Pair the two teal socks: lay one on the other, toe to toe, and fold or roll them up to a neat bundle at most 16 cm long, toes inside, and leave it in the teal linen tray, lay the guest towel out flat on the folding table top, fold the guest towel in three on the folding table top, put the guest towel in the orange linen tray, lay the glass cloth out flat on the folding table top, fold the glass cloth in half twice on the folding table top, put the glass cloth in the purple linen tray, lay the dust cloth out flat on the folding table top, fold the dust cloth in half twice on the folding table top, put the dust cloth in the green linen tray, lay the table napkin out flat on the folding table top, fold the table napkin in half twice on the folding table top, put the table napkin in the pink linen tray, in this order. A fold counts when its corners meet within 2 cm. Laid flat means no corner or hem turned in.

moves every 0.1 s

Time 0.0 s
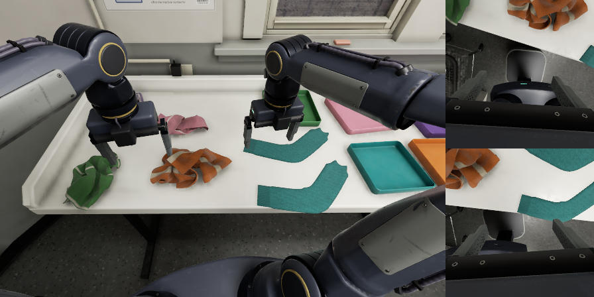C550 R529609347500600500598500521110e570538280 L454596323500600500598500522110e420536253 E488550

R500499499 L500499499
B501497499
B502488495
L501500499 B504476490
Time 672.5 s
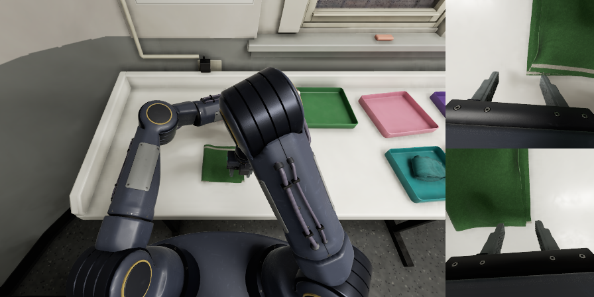C556 R514680341494600501600506498051e511554300 L524679377500600498400500505070e458605339 E500556

R492484499499498494500 L487484501
R493489499 L489488500
R497495499 L495494499
R500498499500500499500
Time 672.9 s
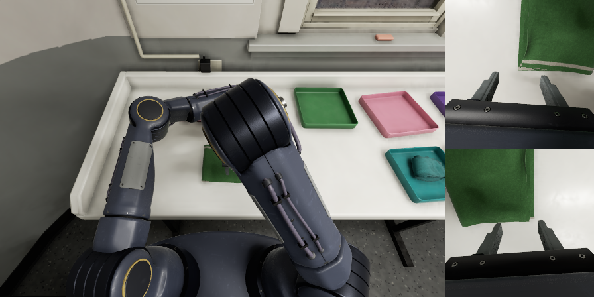C556 R512675341499600500600501500060e506553294 L520674378500600498400500505070e454601339 E500556

hold
hold
hold
R500500500500495500503 L494498500501496500500
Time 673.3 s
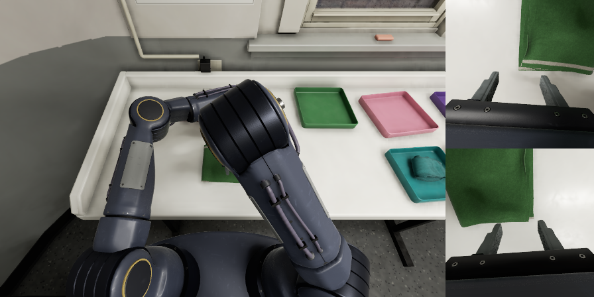C556 R512675341500600500600500500060e506554294 L520674378500600498400500504070e454601339 E500556

R500500501500491501508 L488496500502492500497
R499499502500487501500 L482493501502487500507e480495500
R500499503500483500514 L478492501503484499505
R500499503500481500500e504501505 L477491501503483499500
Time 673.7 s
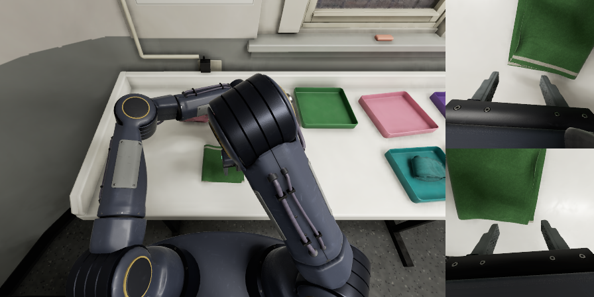C556 R512675342500600500598500521074e508553296 L512672378501600502401501485068e446599338 E500556

R500500503500481500508e505501505 L477492500503483500490
R500500503500482500500 L478492499503483500500
R500500504500482500506 L477493500503482500500
R499500505500482500500 L478493500503483499500
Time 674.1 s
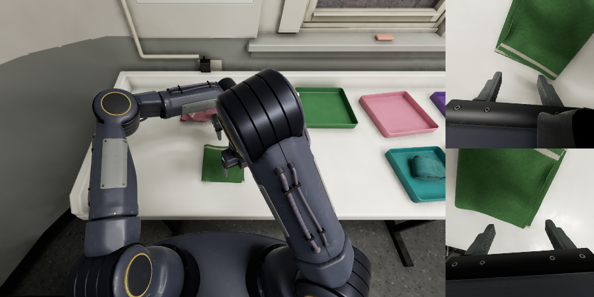C556 R512675344500600499589501546085e511553298 L503669379500600507408503461060e437593336 E500556

R499500505500481500503 L478494499503483499500
R499500505500482500500 L479495498504483497500
R500500505500482500503 L480495497505484496496
R499500506500483500500 L480495496506484495500e473491489
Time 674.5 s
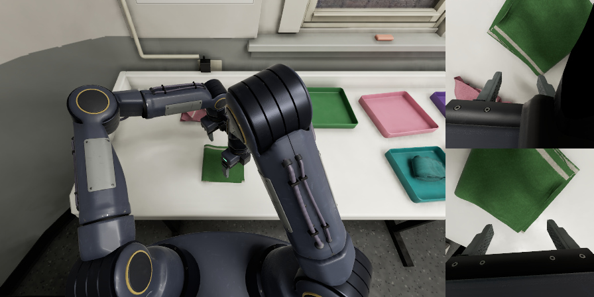C556 R511675346500600499574501568091e514553301 L494667378503599513420510441060e428588333 E500556

R499500506500483501503 L481495495506484494494
R499501506501483501500 L480495494506484494504
R500501506501483500503 L481495493506484494490
R499502507500483500500 L481496492506484494500
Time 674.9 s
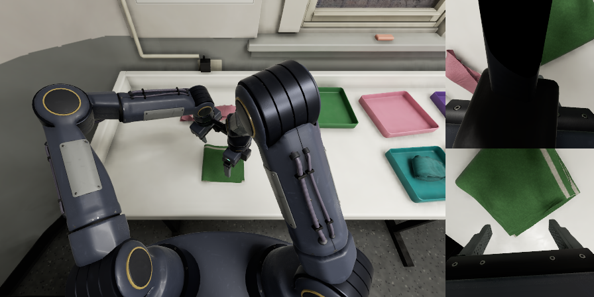C556 R511676349500600500557501582097e517553304 L487665376507597522435521427054e418583327 E500556

R498502508500483500504 L482496492506484494500
R498502508500483500500e501505509 L482496491506483494500
R498502508500483500503 L482496490506484495500e484488485
R498503509500483500500 L481496489506484495500e484489485
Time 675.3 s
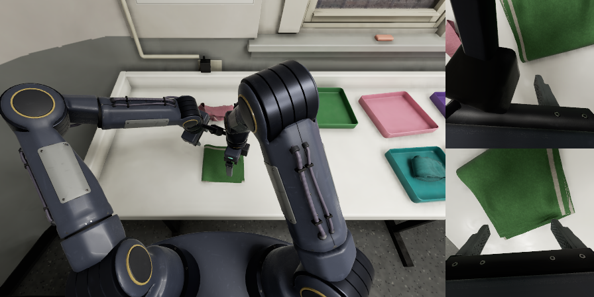C556 R510677353500600499535501593104e518555307 L479664373508594533456533416050e411577320 E500556

R498503510500483500503 L483497487506484494495
R498503510500483500500 L484497487507484494500
R498504509501483500500 L485498487506484494500
R499503508501487500500 L488498489505487495500
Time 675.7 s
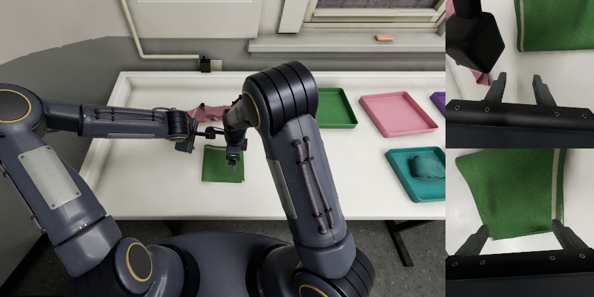C556 R509679358500600499509501600107e520558311 L471663368507589544482545412045e406572314 E500556

R499501505500491501500 L492498492503491497500
L495499495
hold
L501499499500500500500
L501499499
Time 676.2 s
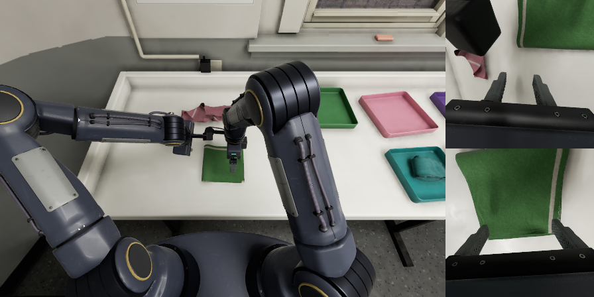C556 R509679359500600499503501600107e522559313 L469663366507588546488547412045e404570312 E500556

hold
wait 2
R502500499
L502500499
R501499499
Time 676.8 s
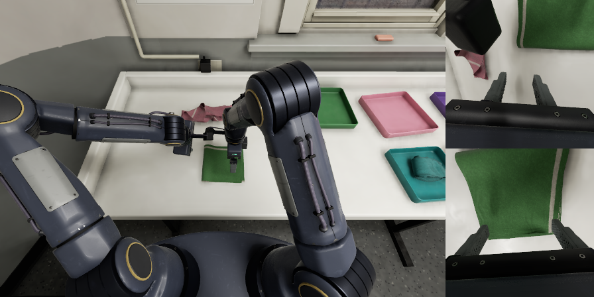C556 R509680359500600499503501600107e522559313 L470663366507588546488547412045e405570312 E500556

L501499499
hold
hold
R501500501 B499500500
R501500502 B497500500
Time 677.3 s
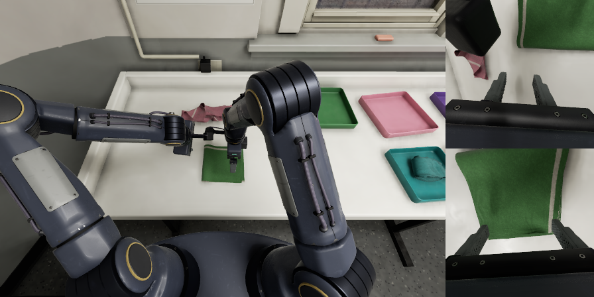C556 R509679359500600499503501600107e522559313 L469663366507589546488547412045e405570312 E500556

R500499503 B496500500
R500499504 B495500500
R500500506 B494499500
R501500507500499500500 B492499500
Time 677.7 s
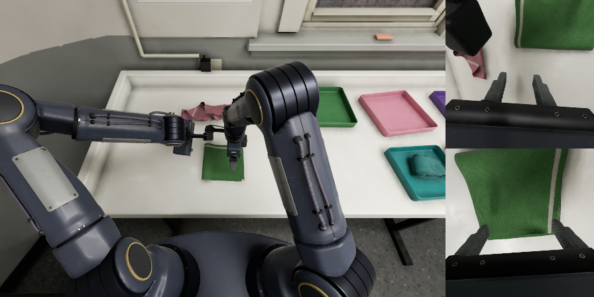C556 R509679361500600499503501600107e522560314 L469663366507588546488547412045e405570312 E500556

R501499508 B491499500
R500499509 B490500499
R499499511 B489500499
R500500512 B487500500
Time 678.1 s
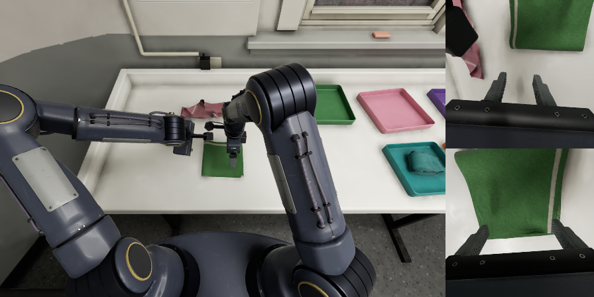C556 R508679365500600499502501600107e522562315 L469663366507589546488547412045e405570312 E500556

R500499512 B487499500
R500499513 B486499500
R500499514 B485499500
R500500515 B484499500
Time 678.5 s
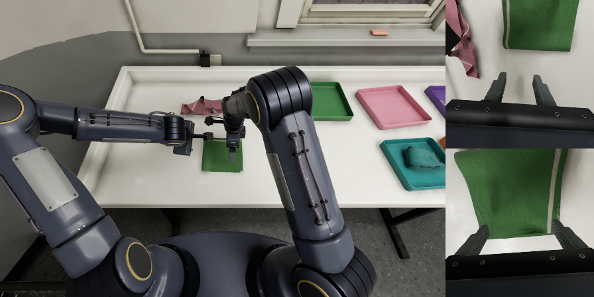C556 R508679371500600499502501600107e522565318 L469663366507589546488547412045e405570312 E500556

R500499515 B484499499
R500499517 B483500499
R499499517e496512507 B483500500
R499500516e496513507 B483499500
